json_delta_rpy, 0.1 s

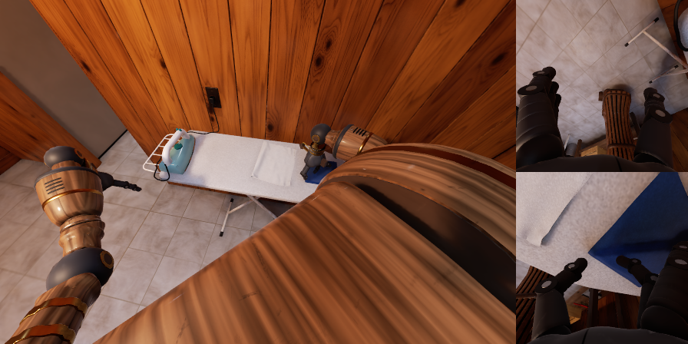R 372 -521 923, -9 -2 -100, 1 -100 2, 43, tips 0 -32 145, 23 101 131, 0 29 146, -23 103 129. L 699 237 974, 0 0 -100, 0 -100 0, 126, tips 0 76 145, 23 -74 147, 0 -74 147, -23 -74 147. Camera 112 -42 1584, 50 -34 -80, -56 -83 0

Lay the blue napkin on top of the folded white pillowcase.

{"right": {"position": {"x": 0.1, "y": 0.3, "z": -6.9}, "rotation": {"roll": 0.2, "pitch": -1.7, "yaw": 0.3}}}
